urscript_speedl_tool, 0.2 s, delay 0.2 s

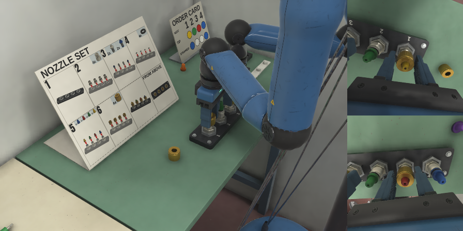R 185 745 1043, 0 100 0, 46 0 89, 42. L 111 746 936, 0 100 0, -49 0 -87, 42. Base. Camera 812, 0 62 79, 100 -1 0

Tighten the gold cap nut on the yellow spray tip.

speedl(in_tool([0.000, 0.000, 0.000, 0.00, 0.00, 0.00]), a=5) # right
rq_move(198) # right
speedl(in_tool([0.000, 0.000, 0.000, 0.00, 0.00, 0.00]), a=5) # left
rq_move(191) # left
set_base([0.000, 0.000, 0.00])
